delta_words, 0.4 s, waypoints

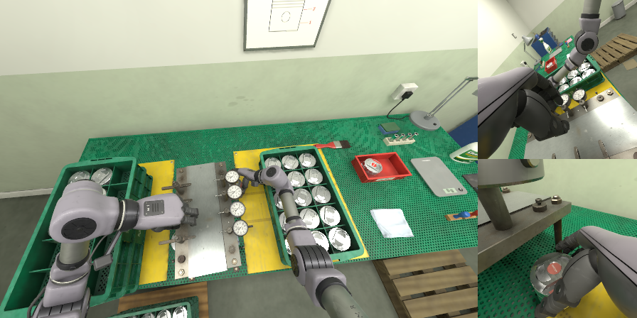R -20 769 330, -52 79 -31, -51 0 86, 96, tips 15 -11 123, 26 104 125, 5 106 125, -16 106 122, -40 102 103. L -151 496 101, 17 98 5, -95 18 -26, 28, tips 15 -26 125, 22 -69 125, 5 -68 125, -11 -40 66, -27 -38 59. Base. Head 0 58. Camera 829, 0 85 53, 100 0 0

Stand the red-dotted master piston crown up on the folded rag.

R right 1 up 1 tipaway 0 close 31t499519502i498485501m500485500r501485500l503489506 L right 0 tipaway 0 close 1t500500500i500500500m500500500r500500499l500500500 B500500500 E501500
